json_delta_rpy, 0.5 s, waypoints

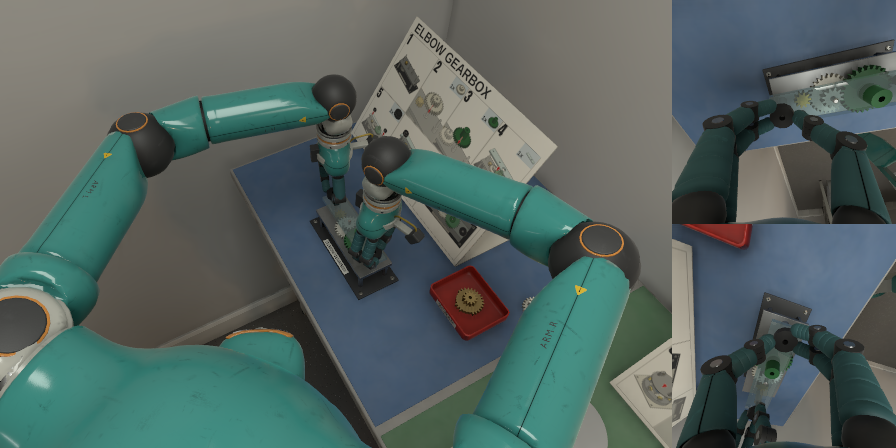R 465 -31 104, -1 2 -100, -95 31 1, 17, tips 0 -18 144, 12 15 146, -12 17 146. L 564 87 104, 0 1 -100, -82 -57 0, 17, tips 0 17 144, 12 -16 146, -12 -18 146. Base. Camera -32 -160 895, 54 22 -81, 37 -93 -1

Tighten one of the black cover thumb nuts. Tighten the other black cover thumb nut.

{"right": {"position": {"x": -0.6, "y": -0.6, "z": -0.2}, "rotation": {"roll": -0.4, "pitch": 0.5, "yaw": -60.5}, "grip": 0.01, "thumb": {"thumb_x": 0.0, "thumb_y": 18.0, "thumb_z": -8.0}, "index": {"index_x": 0.0, "index_y": -13.8, "index_z": -5.8}, "middle": {"middle_x": 0.0, "middle_y": -13.8, "middle_z": -5.0}}, "left": {"position": {"x": -0.8, "y": 1.5, "z": 0.0}, "rotation": {"roll": -0.5, "pitch": 0.0, "yaw": -60.6}, "grip": 0.02, "thumb": {"thumb_x": 0.0, "thumb_y": -18.7, "thumb_z": -8.8}, "index": {"index_x": 0.0, "index_y": 14.7, "index_z": -5.8}, "middle": {"middle_x": 0.0, "middle_y": 17.0, "middle_z": -6.2}}}
